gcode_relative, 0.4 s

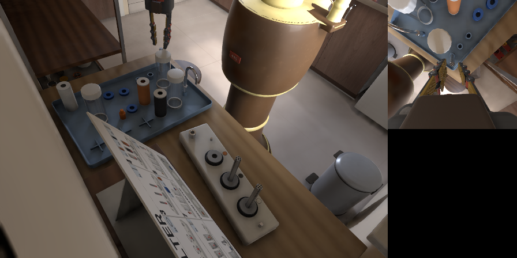R 425 -192 166, 0 0 -100, 68 -73 0, 33. Base. Camera 873 583 720, -42 -48 -77, -81 58 8

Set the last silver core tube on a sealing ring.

G91 G1 X-2.5 Y-0.7 Z-24.9
